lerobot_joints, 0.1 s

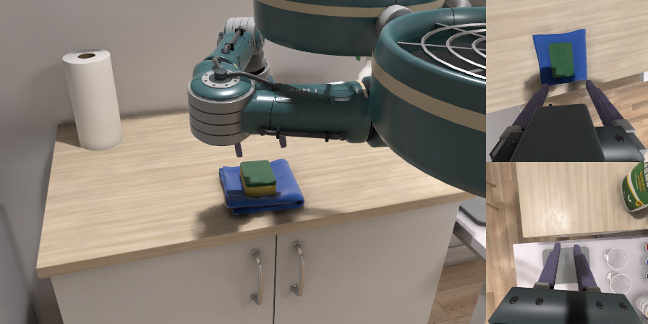R joints 71 55 -66 90 -86 85 -49, 382 -215 102, 5 33 -94, 99 -16 0, 26. L joints 90 80 -82 110 98 -86 23, 320 304 145, 13 -17 -98, -13 -98 16, 76. Torso joints 613. Camera -449 547 578, 83 -22 -50, -26 -96 -1
{"right_j1.pos": 70.5, "right_j2.pos": 55.4, "right_j3.pos": -66.1, "right_j4.pos": 89.7, "right_j5.pos": -86.1, "right_j6.pos": 84.9, "right_j7.pos": -49.3, "right_grip.pos": 32, "left_j1.pos": 90.2, "left_j2.pos": 80.0, "left_j3.pos": -82.4, "left_j4.pos": 109.6, "left_j5.pos": 97.5, "left_j6.pos": -85.8, "left_j7.pos": 23.3, "left_grip.pos": 94, "t1.pos": 612.8}

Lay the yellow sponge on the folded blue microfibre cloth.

{"done": true}
